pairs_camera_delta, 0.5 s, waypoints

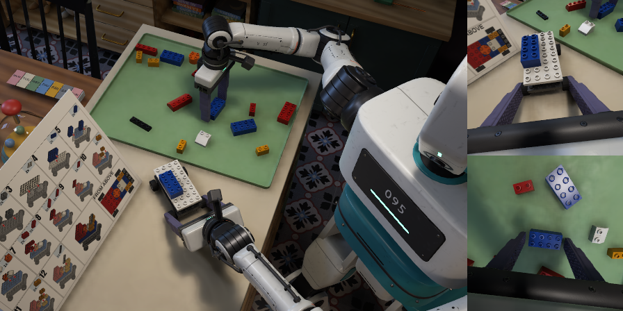R -53 -134 1437, -6 59 81, -48 70 -54, 80. L -107 128 1248, -43 -17 89, 86 -39 34, 89. Base. Camera 1110, 5 -58 -81

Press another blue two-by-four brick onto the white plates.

R: position x=+0 y=+0 z=+0 grip=-36 | L: position x=+0 y=+0 z=+0 grip=-10 | base forward=+0 left=+0 turn_left=+0.0
